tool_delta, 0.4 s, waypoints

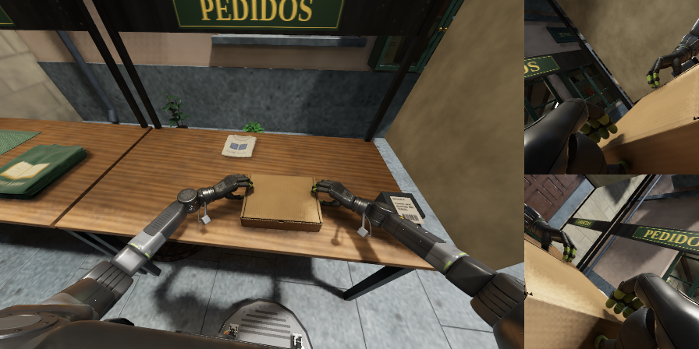R 220 570 429, -59 67 45, -53 -74 41, 40, tips 15 19 124, 21 74 126, 4 74 125, -12 74 122, -27 76 110. L -64 569 453, 66 67 34, -60 74 -31, 40, tips 15 -19 124, 21 -74 126, 4 -74 125, -12 -75 121, -27 -77 109. Base. Camera 1463, 0 72 70, 100 0 0

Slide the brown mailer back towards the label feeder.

R502502502499501500485t504503501i500500500m500500500r500500500l500500500 L502498502501501500486t506492499i500500499m500500500r500501500l500500500 B498491500
